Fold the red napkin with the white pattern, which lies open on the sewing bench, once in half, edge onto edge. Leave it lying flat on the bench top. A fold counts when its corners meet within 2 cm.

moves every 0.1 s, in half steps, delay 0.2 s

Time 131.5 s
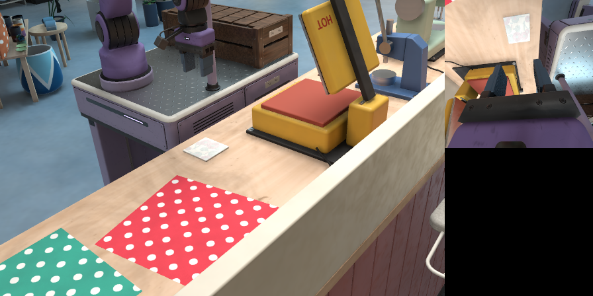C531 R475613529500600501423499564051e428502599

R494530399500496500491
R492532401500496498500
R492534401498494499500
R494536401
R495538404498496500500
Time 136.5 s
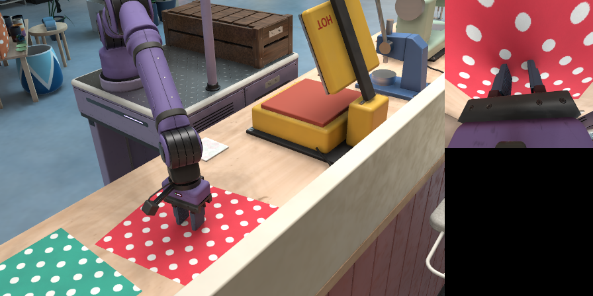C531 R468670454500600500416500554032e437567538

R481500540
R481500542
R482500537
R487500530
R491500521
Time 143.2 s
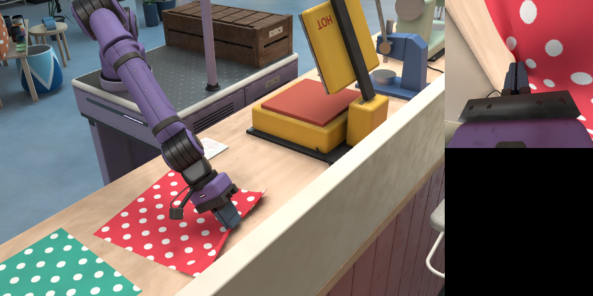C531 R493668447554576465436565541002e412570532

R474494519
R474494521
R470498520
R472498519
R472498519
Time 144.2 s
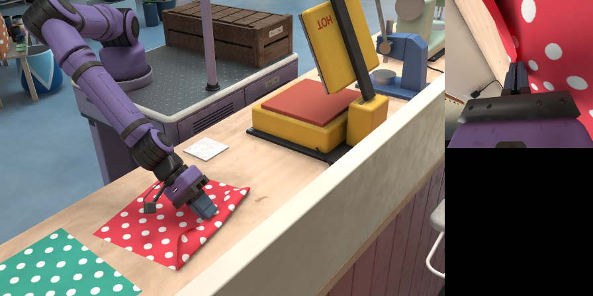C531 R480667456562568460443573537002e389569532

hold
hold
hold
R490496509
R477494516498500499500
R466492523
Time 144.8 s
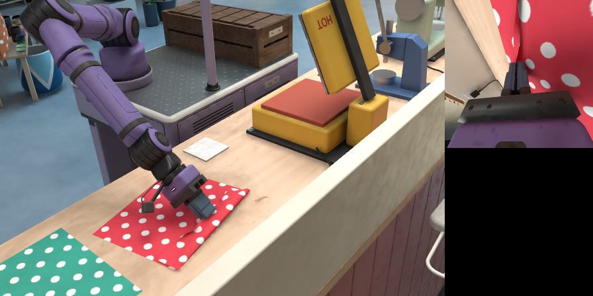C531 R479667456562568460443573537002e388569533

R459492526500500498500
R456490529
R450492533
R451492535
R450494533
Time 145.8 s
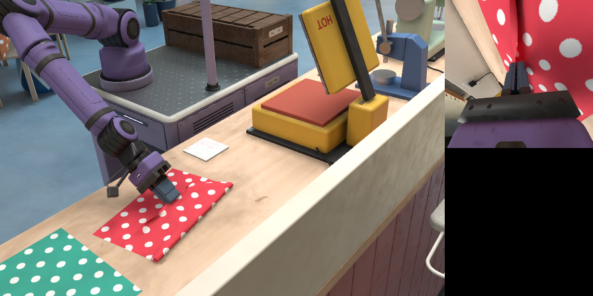C531 R455665471562567460444574536002e361564542

R454502530500500502500
R459504526503500505500
R466504523506500507500
R474502519504500507500
R481500513503500505500
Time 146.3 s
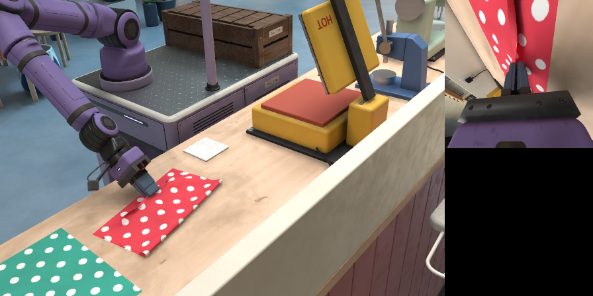C531 R443666479561569461442572537002e353561547

R490500509
hold
hold
hold
hold
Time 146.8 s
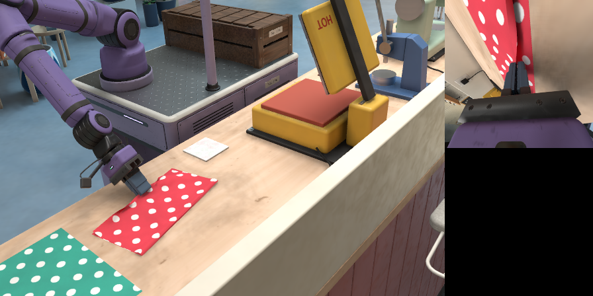C531 R439666481559572462440570539002e353559548

hold
R502498500
hold
R502498501
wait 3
R500498502500500500514
hold
hold
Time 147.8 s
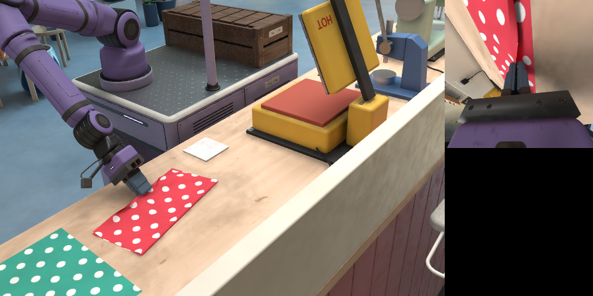C531 R440666481559572462440570539002e353559548

hold
R499496502500500500507
R490486509
R479476515500500500512
R470456522500500502500
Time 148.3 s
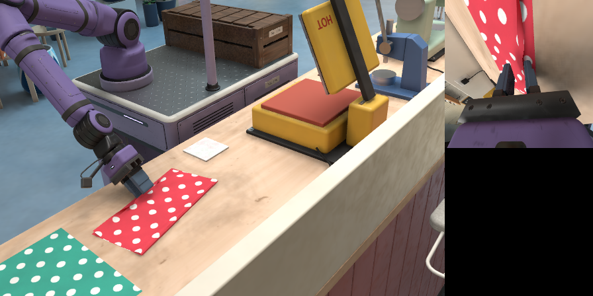C531 R439666481559572462440570539023e352558549

R466442523501500506514
R474432519507498513500
R482428512513498521508
R492432508517500527500
R499442504517500529507
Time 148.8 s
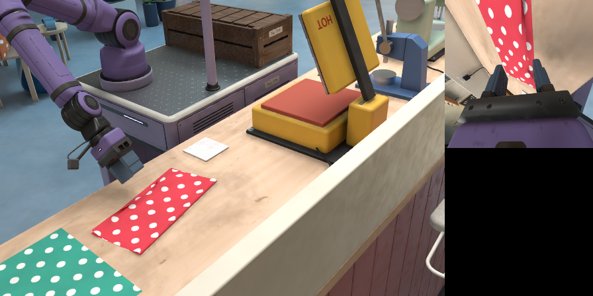C531 R432653486554577466435564541056e358538559

R502448501518500531500
R504452501518500531506
R502456500517500529500
R504456499520500530506e584474515
R504460499518500531500
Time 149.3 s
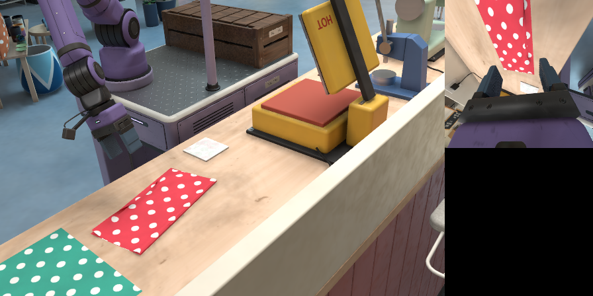C531 R431638487532593479422538549070e389519567

R504464499515500529500
R502478501511500518500
R502490501
hold
hold
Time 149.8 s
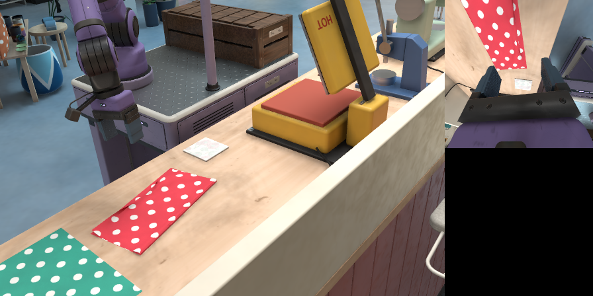C531 R431630486512599492416514553076e401517568

hold
hold
hold
hold
hold
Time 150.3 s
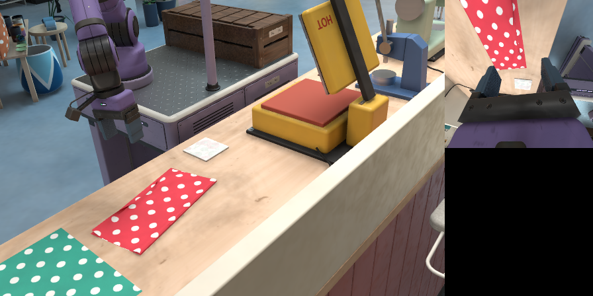C531 R432630486512599492416514553076e401517568

hold
hold
hold
hold
hold
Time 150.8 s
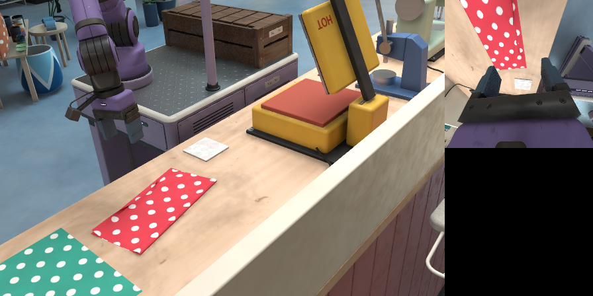C531 R432630486512599492416514553076e401517568

done
